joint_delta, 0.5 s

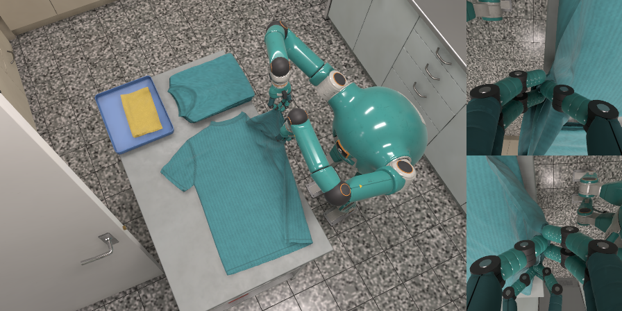R joints 145 96 -69 119 -47 104 68, 355 -234 229, 2 17 -98, -100 5 -1, 0, tips 0 -5 143, 12 6 145, -12 6 145. L joints 141 31 -65 90 113 -93 -88, 384 -124 180, -1 -17 -99, 100 -6 0, 0, tips 0 4 142, 12 -6 145, -12 -6 144. Torso joints 342. Base. Camera 936 476 1794, -18 -36 -92, -88 47 -1

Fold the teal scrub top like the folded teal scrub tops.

R504501504502507504505501t500511494i500491496m500491496 L502501503504503498505500t500490495i500509496m500507497
